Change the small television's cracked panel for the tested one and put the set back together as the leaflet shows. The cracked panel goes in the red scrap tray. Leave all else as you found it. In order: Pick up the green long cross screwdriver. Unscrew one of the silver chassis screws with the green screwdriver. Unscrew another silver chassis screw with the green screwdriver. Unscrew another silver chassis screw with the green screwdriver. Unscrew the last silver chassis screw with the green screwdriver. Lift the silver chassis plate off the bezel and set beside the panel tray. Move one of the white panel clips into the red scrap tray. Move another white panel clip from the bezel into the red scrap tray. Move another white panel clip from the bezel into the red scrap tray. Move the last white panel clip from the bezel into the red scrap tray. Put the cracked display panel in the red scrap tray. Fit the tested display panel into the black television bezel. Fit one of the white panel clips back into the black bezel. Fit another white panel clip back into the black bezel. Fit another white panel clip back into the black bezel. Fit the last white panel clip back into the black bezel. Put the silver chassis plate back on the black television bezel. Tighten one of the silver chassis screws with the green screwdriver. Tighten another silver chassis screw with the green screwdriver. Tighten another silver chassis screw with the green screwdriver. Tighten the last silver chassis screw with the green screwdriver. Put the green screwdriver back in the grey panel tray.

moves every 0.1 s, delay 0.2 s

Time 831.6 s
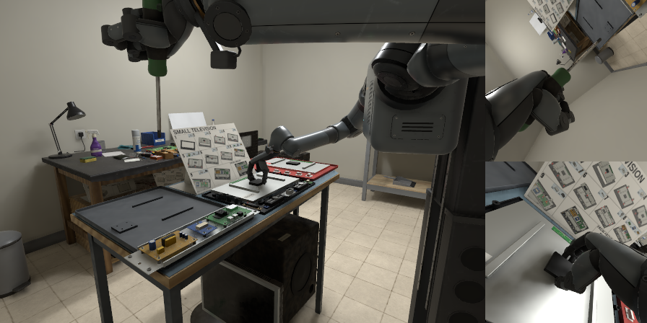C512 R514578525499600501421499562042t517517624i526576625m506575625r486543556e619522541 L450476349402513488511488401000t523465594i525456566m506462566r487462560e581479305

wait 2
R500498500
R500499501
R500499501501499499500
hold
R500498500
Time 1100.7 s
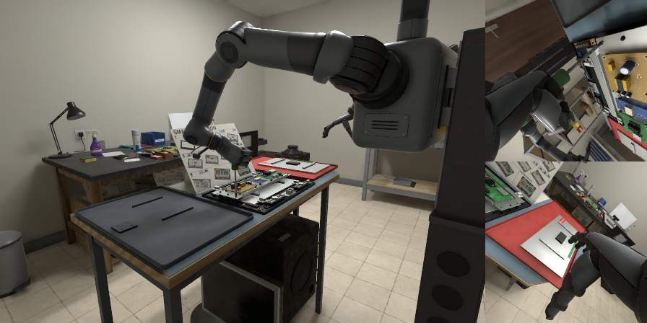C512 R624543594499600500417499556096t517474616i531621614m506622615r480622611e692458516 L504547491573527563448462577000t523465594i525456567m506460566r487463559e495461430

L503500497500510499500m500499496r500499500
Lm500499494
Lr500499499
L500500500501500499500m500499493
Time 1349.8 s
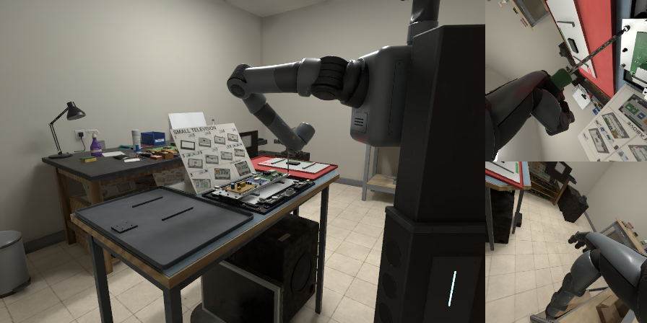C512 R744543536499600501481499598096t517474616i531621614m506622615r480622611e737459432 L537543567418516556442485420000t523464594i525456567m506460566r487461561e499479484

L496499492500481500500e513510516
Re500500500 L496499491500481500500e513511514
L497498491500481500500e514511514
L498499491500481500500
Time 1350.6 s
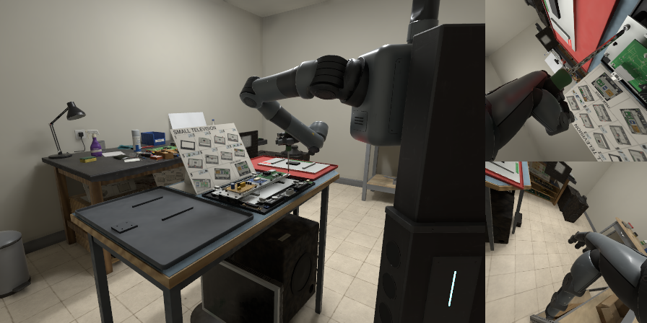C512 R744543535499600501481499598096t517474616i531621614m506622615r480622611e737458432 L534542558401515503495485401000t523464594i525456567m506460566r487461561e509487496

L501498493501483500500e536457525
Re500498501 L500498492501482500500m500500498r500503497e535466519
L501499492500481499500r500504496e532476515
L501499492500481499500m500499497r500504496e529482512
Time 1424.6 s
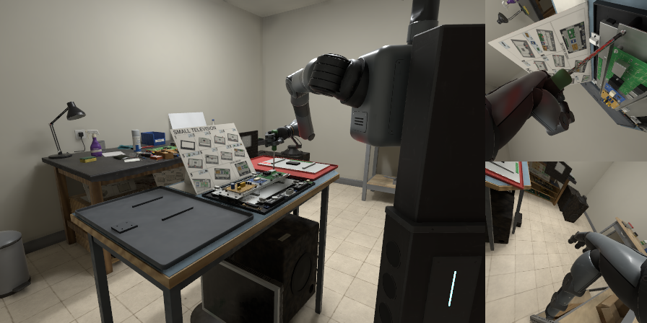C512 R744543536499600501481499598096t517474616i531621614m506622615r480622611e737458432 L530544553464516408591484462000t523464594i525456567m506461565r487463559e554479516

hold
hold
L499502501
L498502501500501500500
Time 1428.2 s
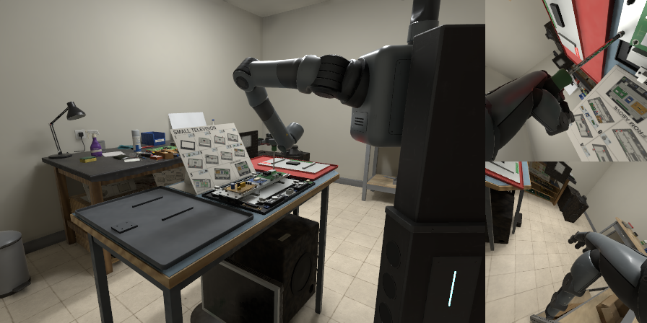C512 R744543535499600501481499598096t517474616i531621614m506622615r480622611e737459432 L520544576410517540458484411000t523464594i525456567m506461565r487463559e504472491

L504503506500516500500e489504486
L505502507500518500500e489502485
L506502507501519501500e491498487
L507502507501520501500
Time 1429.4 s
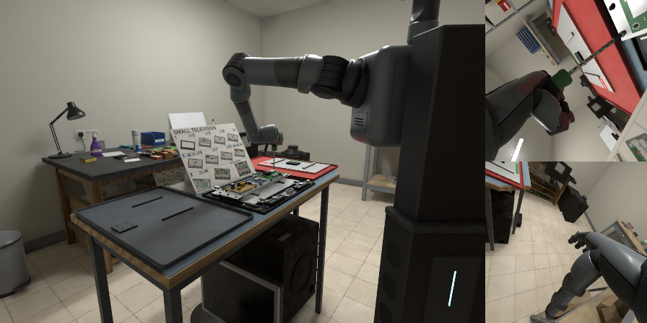C512 R744543535499600501481499598096t517474616i531621614m506622615r480622611e737459432 L530544586462516591408484465000t523464594i525456567m506461565r487463559e496471478

L507502501500519500500
L508501501500519500500
L508502500500519500500
L508502500500519500500e508499512
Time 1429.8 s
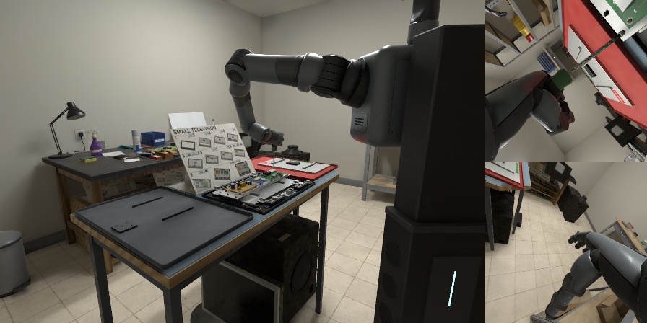C512 R744543535499600501481499598096t517474616i531621614m506622615r480622611e737459432 L535544587489516598402484492000t523464594i525456567m506461565r487463559e497467480

L509502499500519500500e508502512
L509502498501519500500
L508502497501519500500
L508502497501519500500
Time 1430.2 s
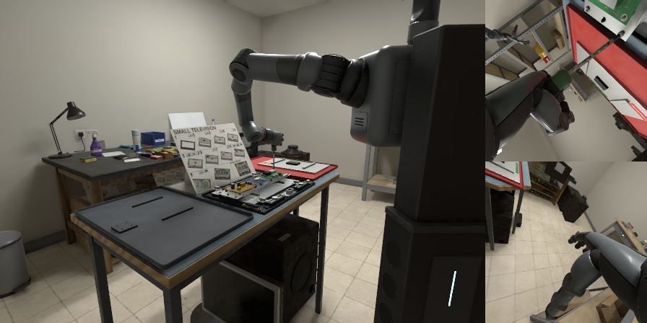C512 R744543535499600501481499598096t517474616i531621614m506622615r480622611e737459432 L540545587518517597403484520000t523464594i525456567m506461565r487463559e501466485

L508502497501517500500
L507502497501514500500
L504502498501508500500
hold
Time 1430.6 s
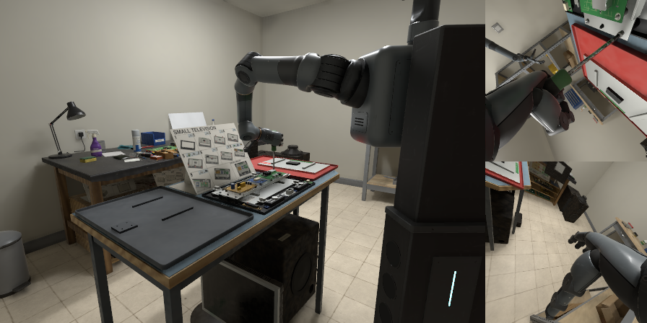C512 R744543535499600501481499598096t517474616i531621614m506622615r480622611e737459432 L544545585542517589412484545000t523464594i525456567m506461565r487463559e506468492

hold
L499502500501500499500
hold
L500502500
hold
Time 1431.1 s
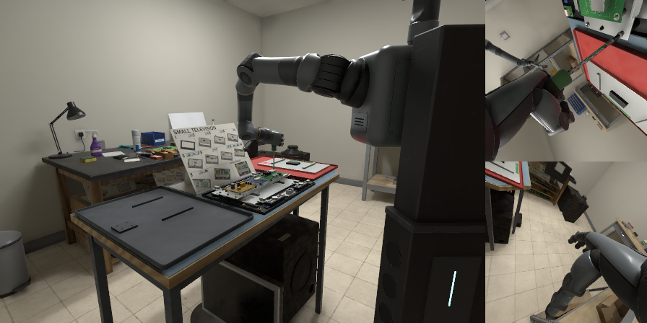C512 R744543535499600501481499598096t517474616i531621614m506622615r480622611e737459432 L545545585546518587414484549000t523464594i525456567m506461565r487463559e507469493

L500499501501499500500
L501497501501498501500
L501494501501498500500
L499492501501497500500
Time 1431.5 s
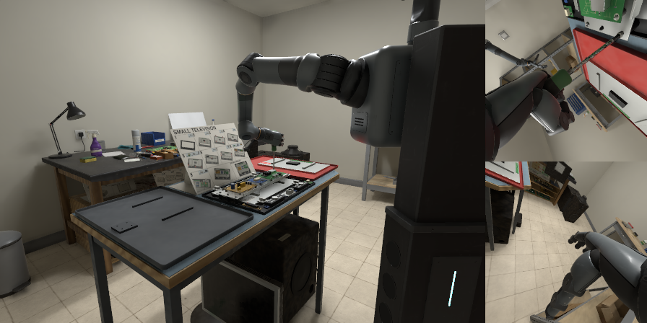C512 R744543535499600501481499598096t517474616i531621614m506622615r480622611e737459432 L545545585545518587414483548000t523465594i525456567m506461565r487463559e507468493

L496494502500491500500
L494497503500485500500
L492498502500482500500
L491499502500482500500
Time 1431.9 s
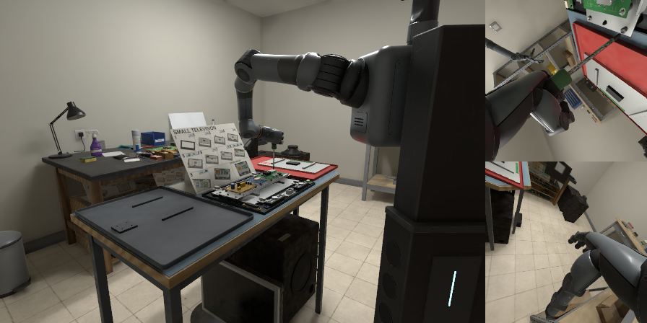C512 R744543536499600501481499598096t517474616i531621614m506622615r480622611e737459432 L543543586536518592409483539000t523465594i525456567m506461565r487463559e506466491

L492499501500482500500
L492499501500482500500
L492499501500482500500
L492499500500481500500
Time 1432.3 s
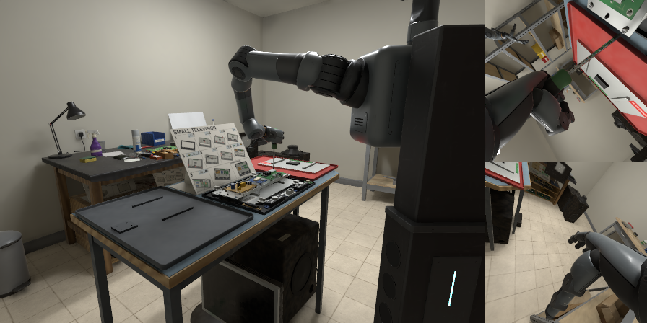C512 R744543535499600501481499598096t517474616i531621614m506622615r480622611e737459432 L539542587509518598402483512000t523465594i525456567m506461565r487463559e501464484

L491499500500481500500
L491500499500482500500
L492500498500482499500
L493499497501482499500
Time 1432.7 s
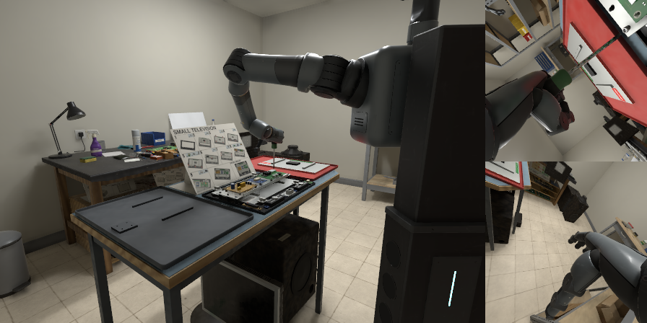C512 R744543535499600501481499598096t517474616i531621614m506622615r480622611e737459432 L534542587481518597403483484000t523465594i525456567m506462565r487463559e496467478

L493499497501482500500e499505500
L492500497500482501500
L492500497500481501500
L492500496501481500500
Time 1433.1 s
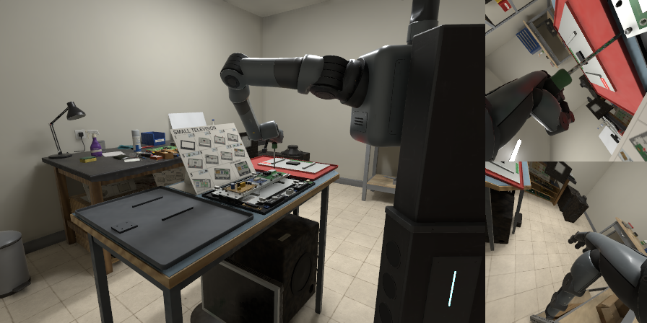C512 R744543535499600501481499598096t517474616i531621614m506622615r480622611e737458432 L529542586456518588410483459000t523465594i525456567m506462565r487463559e494471475

L492499495501481500500
L493499494501481500500
L493499493501481501500
L494499493500481501500e509502515
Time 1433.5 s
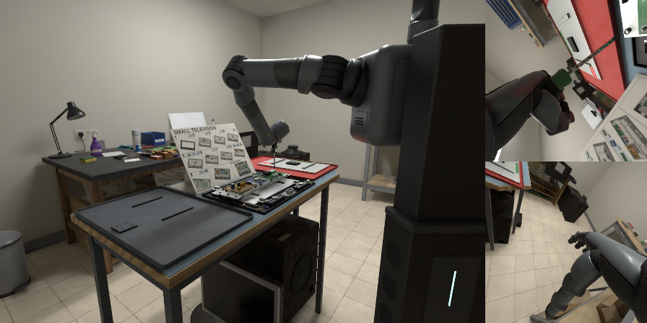C512 R744543535499600501481499598096t517474616i531621614m506622615r480622611e737458432 L525542583434518572425483436000t523465594i525456567m506462565r487463559e495472478

L494499492500481500500e510501516
Re500501500 L495499493501482500500
L497500495501488500500
hold
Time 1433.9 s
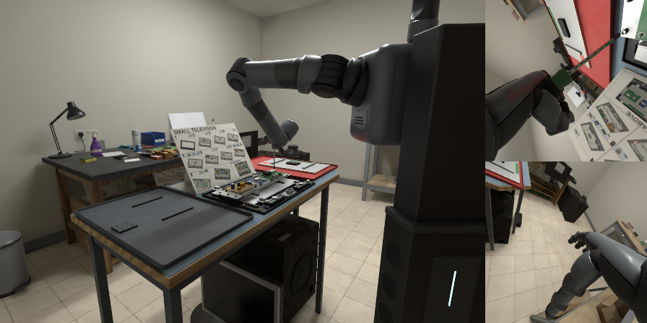C512 R744543536499600501481499598096t517474616i531621614m506622615r480622611e737458432 L521542579416518552446483418000t523465594i525456567m506462565r487463559e498474483

hold
hold
L498498497500492500500
L496498495500484500500
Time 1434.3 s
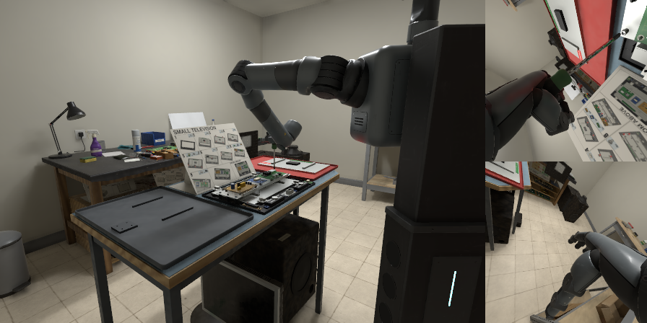C512 R744543535499600501481499598096t517474616i531621614m506622615r480622611e737458432 L521542578413518546452483414000t523465594i525456567m506462565r487463559e500475485

L497499494500482500500
L498500493500481500500e514505517
L498499491500481500500
L498498490500481500500
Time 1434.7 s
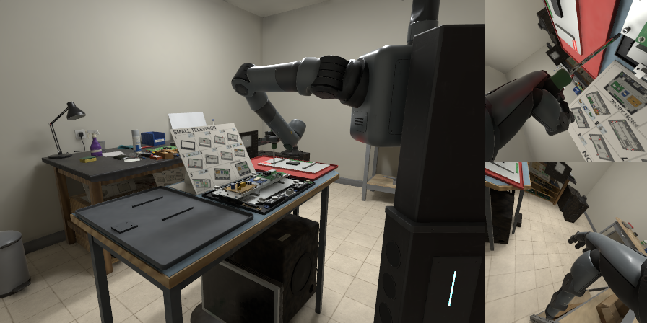C512 R744543536499600501481499598096t517474616i531621614m506622615r480622611e737458432 L519542575405518526471483406000t523465594i525456567m506462565r487463559e503477489

L499499491500481500500
L499500491500481500500
L500501491500482500500
L501501492500482500500
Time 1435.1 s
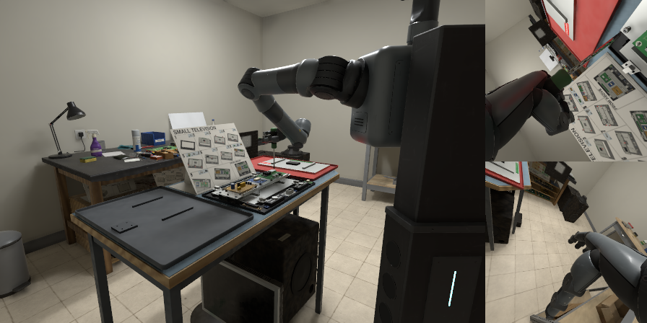C512 R744543535499600501481499598096t517474616i531621614m506622615r480622611e737459432 L518542569402518498499483401000t523465594i525456567m506462565r487463559e508480496

L503500492500481500500
L503499491500481500500e516508512
L503500491500482500500e516505512
L504501492500482500500e521492515
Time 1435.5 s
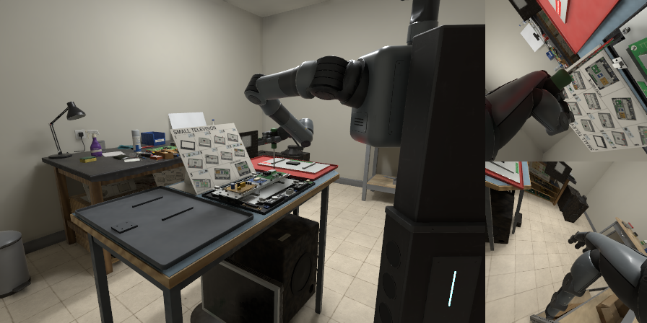C512 R744543535499600501481499598096t517474616i531621614m506622615r480622611e737459432 L519542564406518471526483405000t523465594i525456567m506462565r487463559e514485500

L504501492500482500500e527479518
L504498493500481500500e529476517
L505499492500481499500e528482514
L505499492501482499500e527486512
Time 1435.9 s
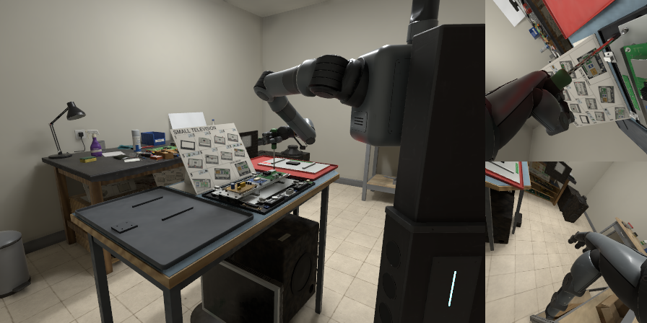C512 R744543536499600501481499598096t517474616i531621614m506622615r480622611e737458432 L521542560418517446552483416000t523465594i525456567m506462565r487463559e523481507

L505499493501482499500e526489510
L505500494500482499500e527493509
L506500495500482500500e528497508
L507501496500482500500e528502507
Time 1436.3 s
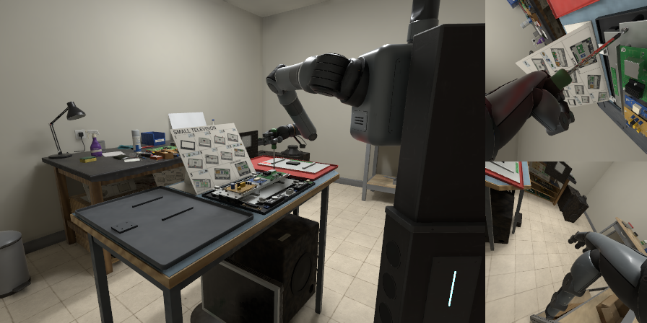C512 R744543535499600501481499598096t517474616i531621614m506622615r480622611e737458432 L524542556436518425573483434000t523465594i525456567m506462565r487463559e535475512

L507501496500484500500e524504505
L506499497501487499500e519502504
L504500497501491499500e515502503
Re500503499 L502500498500493500500e512503502
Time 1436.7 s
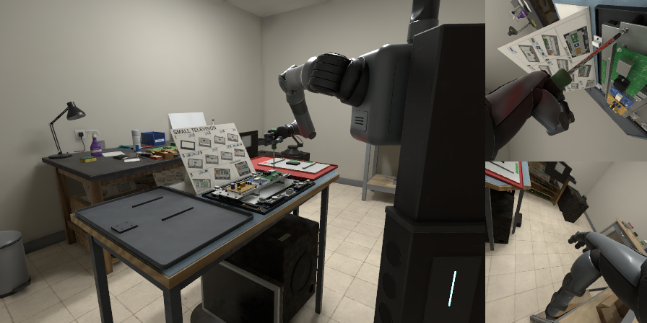C512 R744543536499600501481499598096t517474616i531621614m506622615r480622611e737458432 L528543553457517411587483454000t523465594i525456567m506462565r487463559e547476515

hold
hold
hold
hold
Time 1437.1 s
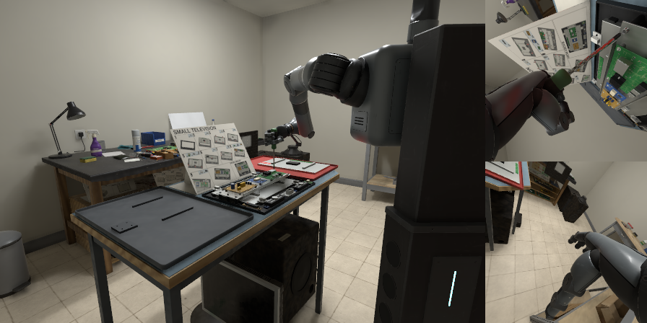C512 R744543536499600501481499598096t517474616i531621614m506622615r480622611e737458432 L529543553465517408591483462000t523465594i525456567m506462565r487463559e552476516

L501501500500500501500
L502502501500500502500e509506502
Re500500500 L502503500e509505501
L501502500
L500502500500500500500
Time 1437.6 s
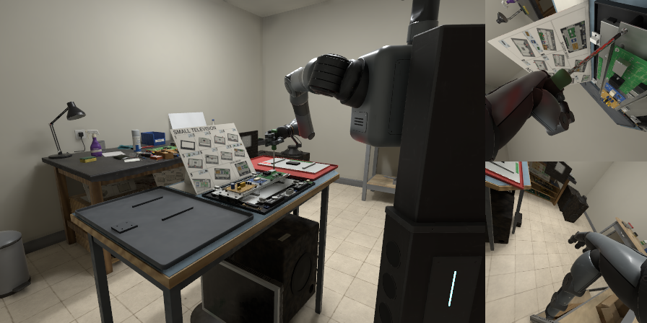C512 R744543535499600501481499598096t517474616i531621614m506622615r480622611e737460431 L529543553464517408591484462000t523465594i525456567m506462565r487463559e553478516

L499504500
hold
hold
hold
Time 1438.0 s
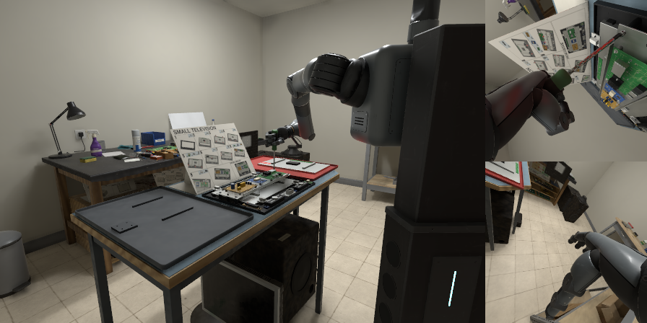C512 R744543535499600501481499598096t517474616i531621614m506622615r480622611e737458432 L530544553464517408591485462000t523465594i525456567m506462565r487463559e554479516

L500502500
L500501500
L500500500
L500499501
L500498500
L500497500
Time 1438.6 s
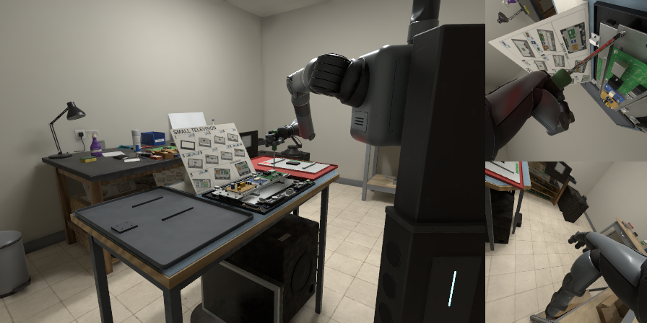C512 R744543535499600501481499598096t517474616i531621614m506622615r480622611e737458432 L530544553464517408591484462000t523464594i525456567m506462565r487463559e554478516

L500497499
hold
L499499499
hold
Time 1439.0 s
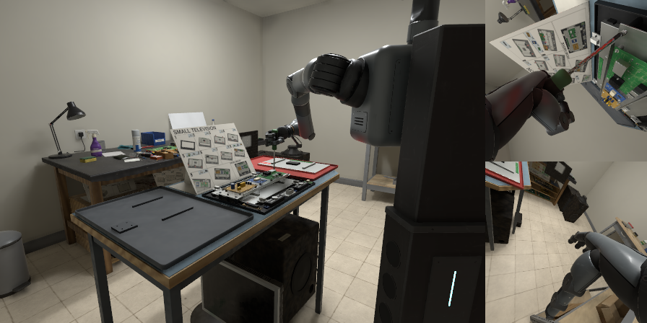C512 R744543536499600501481499598096t517474616i531621614m506622615r480622611e737458432 L530543553464516408591484462000t523464594i525456567m506462565r487463559e554478516

L499500499
L499501499
hold
hold
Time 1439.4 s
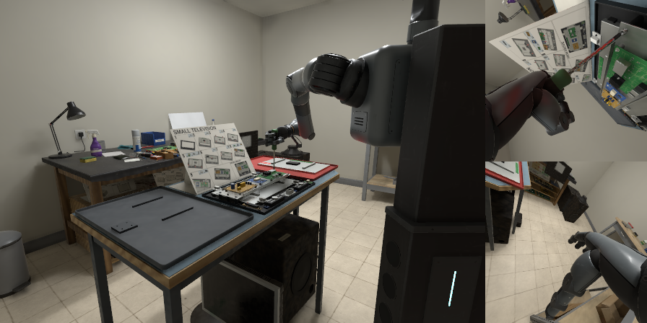C512 R744543536499600501481499598096t517474616i531621614m506622615r480622611e737458432 L530543553464516408591484462000t523464594i525456567m506462565r487463559e554478516

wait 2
L499500499
L499501500
hold
L500501500
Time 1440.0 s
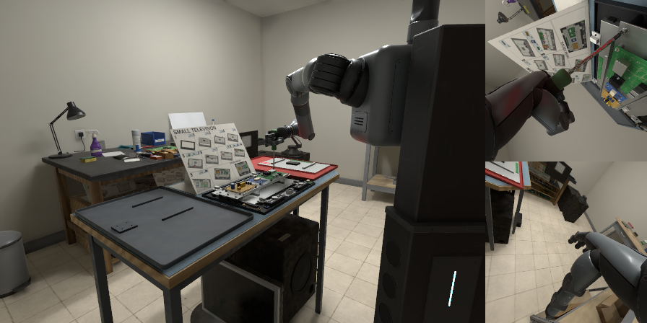C512 R744543536499600501481499598096t517474616i531621614m506622615r480622611e737458432 L529543553464516408591484462000t523465594i525456567m506462565r487463559e554478516

hold
L500501499
L500501500
L500501500
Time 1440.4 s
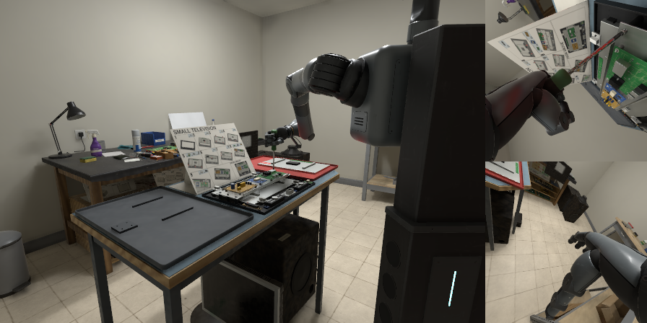C512 R744543536499600501481499598096t517474616i531621614m506622615r480622611e737458432 L529544553464516408591484462000t523465594i525456567m506462565r487463559e554478516

L500501499
hold
hold
hold
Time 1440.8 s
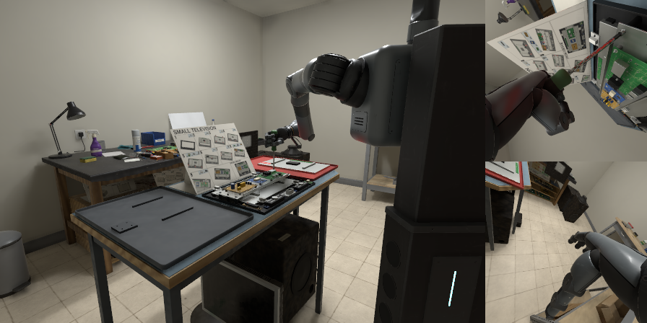C512 R744543536499600501481499598096t517474616i531621614m506622615r480622611e737458432 L529544553464516408591484462000t523464594i525456567m506462565r487462559e554479516

hold
hold
L499500499
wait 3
L500501500
L500502500500501501500
L499502501500503501500
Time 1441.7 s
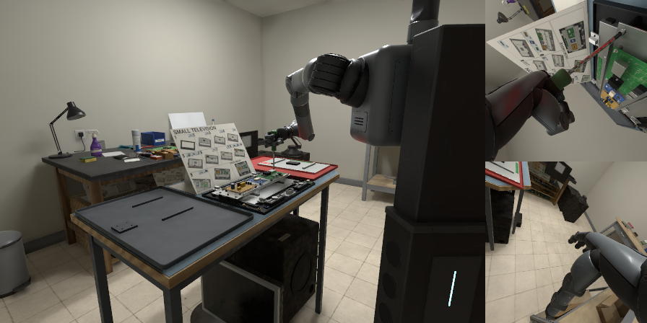C512 R744543535499600501481499598096t517474616i531621614m506622615r480622611e737458432 L529544552464516408591484462000t523465594i525456567m506462565r487462559e554478516

L498502501499505500500
L497502502499507500500
L496502502499509500500
L496502503499510500500e501490500
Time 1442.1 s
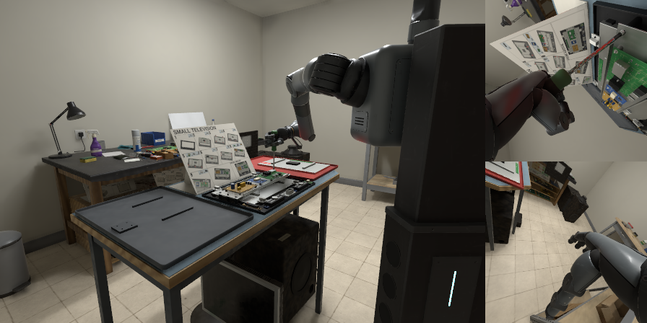C512 R744543535499600501481499598096t517474616i531621614m506622615r480622611e737458432 L529544553461516410590485458000t523465594i525456567m506462565r487462559e553478516

L495502504499512500500e501488499
L494502505499515501500e499486498
L493503505499517501500e492486497
L492502506499519500500e486488497
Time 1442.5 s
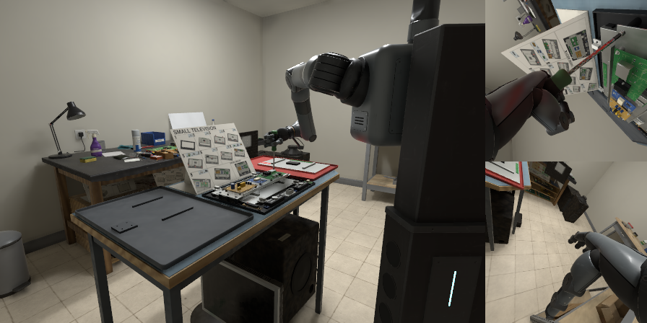C512 R744543535499600501481499598096t517474616i531621614m506622615r480622611e737458432 L526545554447516416582485445000t523465594i525456567m506462565r487462559e553472516

L492502506499519500500e482489496
L494502506499519501500e482492496
L495502506499519501500e481494495
L496503507499519500500e478497494
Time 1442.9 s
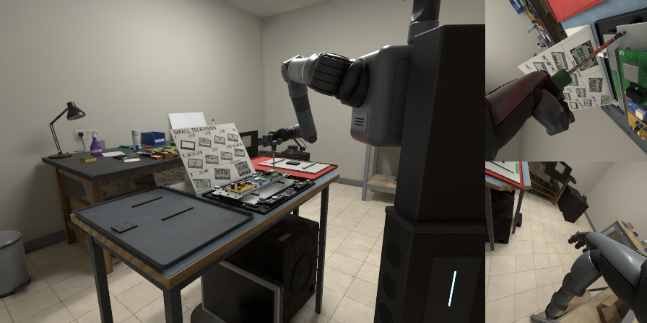C512 R744543535499600501481499598096t517474616i531621614m506622615r480622611e737458432 L522545557427516433565485425000t523465594i525456567m506462565r487462559e547466515

L497503507499519500500e476501493
L496503508499519501500e474503492
L496503509499519501500e473505491
L497503509499519501500e474506490
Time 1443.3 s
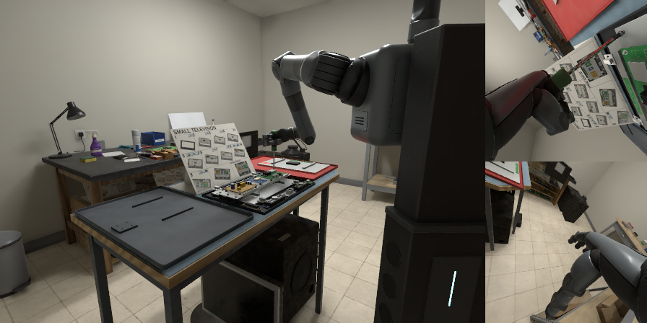C512 R744543535499600501481499598096t517474616i531621614m506622615r480622611e737458432 L520545561412517456541485410000t523465594i525456567m506462565r487463559e538464512

L498503509499519501500e474507489
L499503509499519501500e474507488
L499502509500519501500e475508487
L500502508500519501500e474509484
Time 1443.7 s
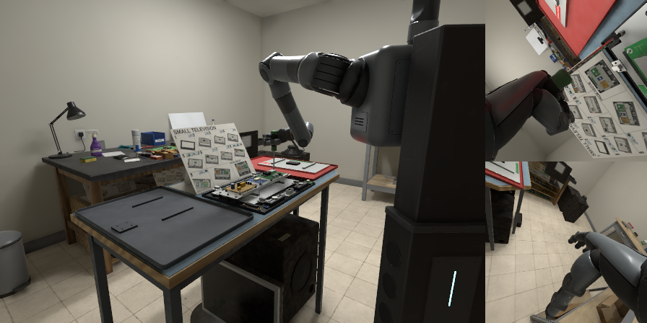C512 R744543535499600501481499598096t517474616i531621614m506622615r480622611e737458432 L518545566403517483515485402000t523465594i525456567m506462565r487463559e526466507

L501502508500519501500e475510483
L502502509500520501500e477510483
L502503509500520501500e478510482
L503503509500519501500e477510480
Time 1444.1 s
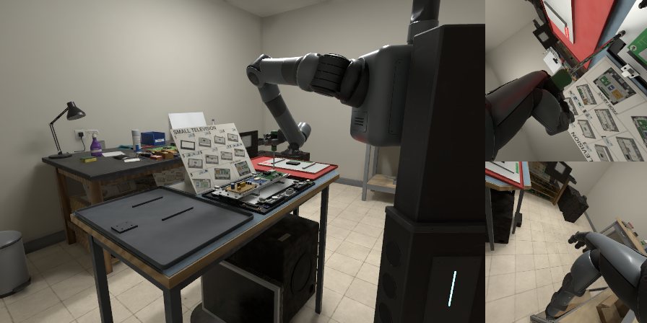C512 R744543535499600501481499598096t517474616i531621614m506622615r480622611e737459432 L518545571402517510487485402000t523465594i525456567m506462565r487463559e515469500

L503503507500518501500e480510481
L502503504500512501500e488506488
hold
hold
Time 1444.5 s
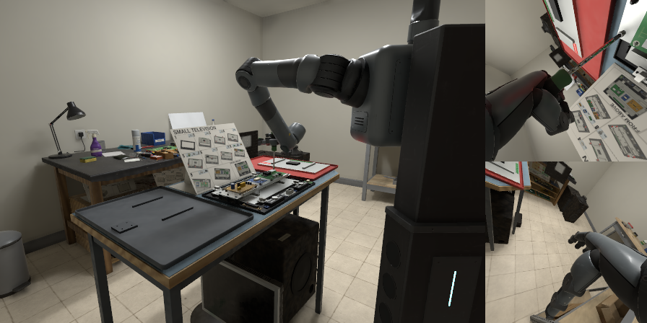C512 R744543535499600501481499598096t517474616i531621614m506622615r480622611e737458432 L520545576408516536461485409000t523465594i525456567m506462565r487463559e505472492

L501503503500506501500
L502504505500512501500e492502490
L503503506500516501500e488504485
L504503506500518501500
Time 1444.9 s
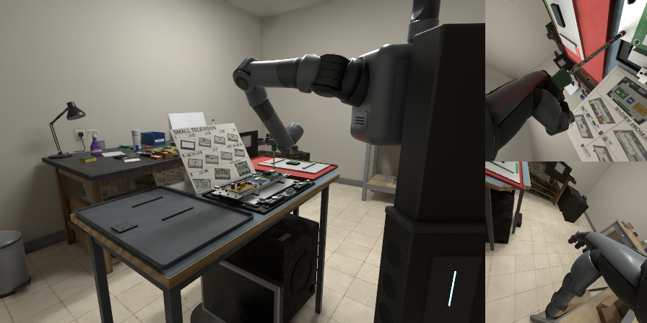C512 R744543535499600501481499598096t517474616i531621614m506622615r480622611e737458432 L520545577411516543455485412000t523465594i525456567m506462565r487463559e503472490

L505503507501519501500
L506503506500520500500
L507503505500520501500
L507502505500520501500
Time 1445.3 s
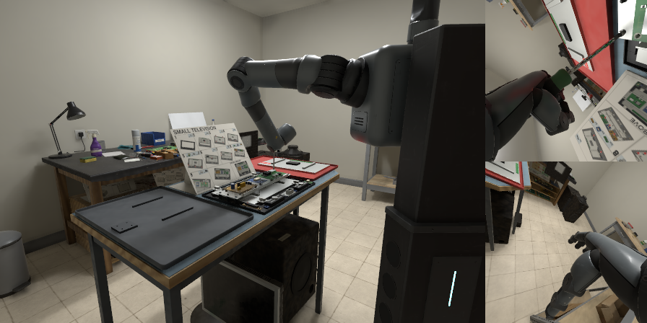C512 R744543535499600501481499598096t517474616i531621614m506622615r480622611e737458432 L523544581425516564434485426000t523465594i525456567m506462565r487463559e499473484

L507502504500520500500
L508502503500520500500e497496494
L508502502500520500500e499495497
L509502502500519500500e501496500
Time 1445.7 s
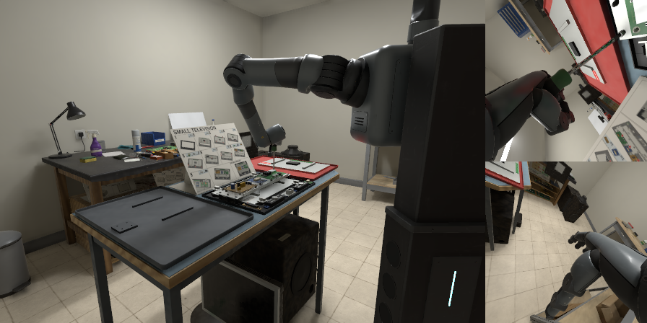C512 R744543535499600501481499598096t517474616i531621614m506622615r480622611e737458432 L527544584446516583416485448000t523465594i525456567m506462565r487463559e496471479

L509502502500519501500
L509502502499519501500
L508502502499519500500
L508502501500519500500
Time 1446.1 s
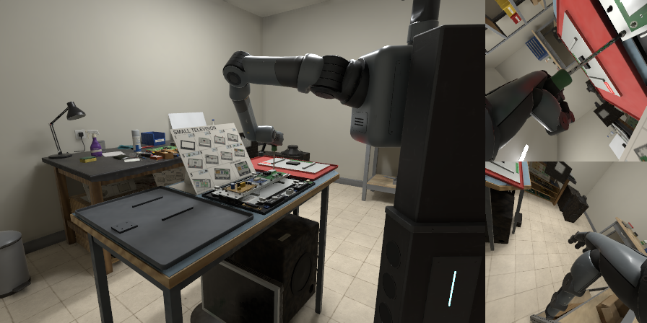C512 R744543535499600501481499598096t517474616i531621614m506622615r480622611e737459432 L532544586472515595405485474000t523465594i525456567m506462565r487463559e496469478

L509502500500519500500e507497511
L509502500499519500500e508499512
L509502499500519500500
L509502498500519500500
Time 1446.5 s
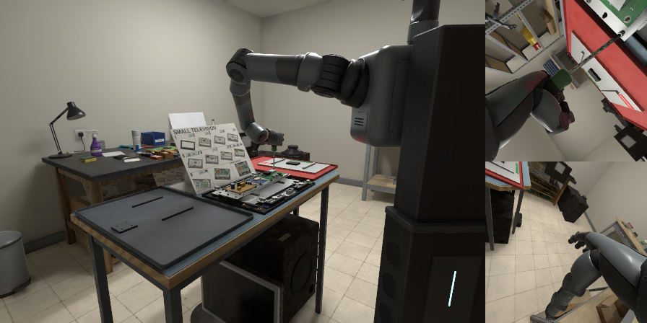C512 R744543535499600501481499598096t517474616i531621614m506622615r480622611e737459432 L537544586500515599401484502000t523465594i525456567m506462565r487463559e499467482

L508502497500519500500
L507502496500519499500
L507502496500517499500
L506503497501514500500
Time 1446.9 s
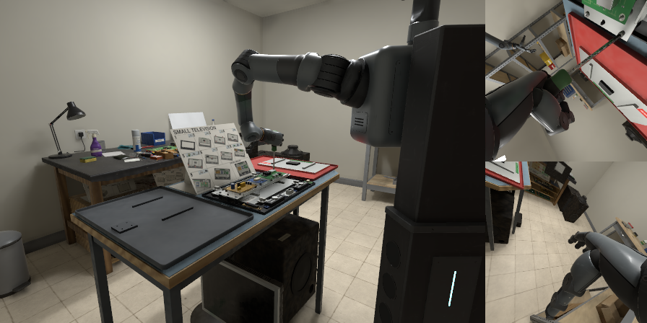C512 R744543535499600501481499598096t517474616i531621614m506622615r480622611e737459432 L542545586528516595406484530000t523465594i525456567m506462565r487463559e503467488

L503503498501508500500
hold
hold
hold
